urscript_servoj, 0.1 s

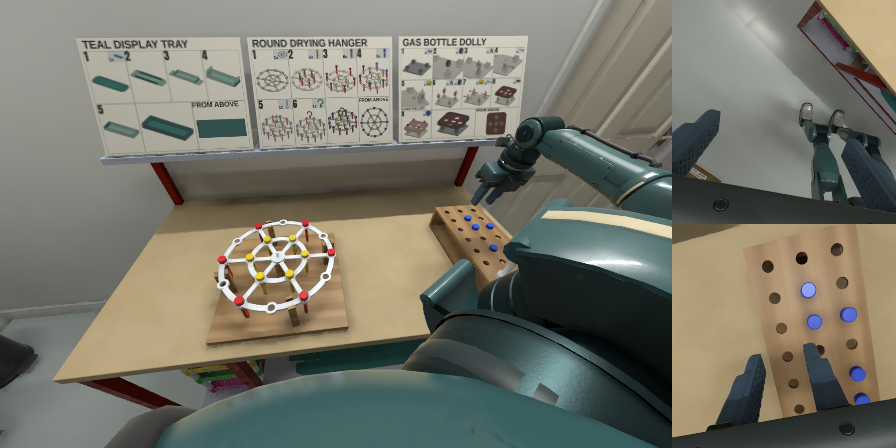R joints 108 112 -101 84 83 -83 4, 256 -699 1039, 19 -10 -98, -51 -86 -1, 35. L joints -23 116 28 103 114 -87 24, 406 398 1162, 0 0 -100, 0 -100 0, 110. Torso joints 477. Base. Head -37 42. Camera 96 -51 1412, 59 -45 -67, -61 -79 0
servoj([1.8829, 1.9491, -1.7622, 1.4732, 1.4400, -1.4457, 0.0623]) # right
rq_move(173) # right
servoj([-0.4047, 2.0318, 0.4830, 1.7979, 1.9897, -1.5109, 0.4169]) # left
rq_move(0) # left
set_torso([0.477])
set_base([0.000, 0.000, 0.0000])
set_head([-0.6530, 0.7279])

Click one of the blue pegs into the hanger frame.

servoj([1.9348, 1.9441, -1.8773, 1.3241, 1.4504, -1.3593, -0.0681]) # right
servoj([-0.4092, 2.0315, 0.4816, 1.8001, 1.9868, -1.5054, 0.4183]) # left
set_torso([0.479])
set_base([0.000, 0.000, -0.0001])
set_head([-0.6519, 0.7281])
